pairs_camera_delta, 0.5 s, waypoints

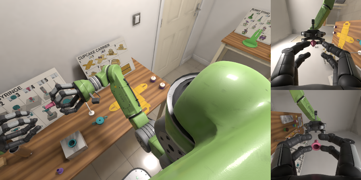R -290 61 463, -74 53 -41, 0 -62 -79, 14, tips 18 -16 129, 18 14 128, -18 19 130, -18 -18 131. L -355 108 435, 74 -50 46, -4 64 76, 32, tips 19 24 147, 18 -24 146, -18 -23 147, -18 24 147. Base. Camera 821, 0 -62 -79

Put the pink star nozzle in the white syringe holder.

R: position x=+15 y=-5 z=+18 rotation rx=+2.1 ry=+0.9 rz=-2.8 grip=+1 thumb thumb_x=+0 thumb_y=+0 thumb_z=+0 index index_x=+0 index_y=+0 index_z=+0 middle middle_x=+0 middle_y=-6 middle_z=-2 ring ring_x=+0 ring_y=+4 ring_z=-3 | L: position x=-47 y=+31 z=+27 rotation rx=-10.1 ry=-9.3 rz=+5.4 grip=+32 thumb thumb_x=+0 thumb_y=+16 thumb_z=+0 index index_x=+0 index_y=-16 index_z=+0 middle middle_x=+0 middle_y=-17 middle_z=+0 ring ring_x=+0 ring_y=+16 ring_z=+0 | base forward=+0 left=+0 turn_left=+0.0
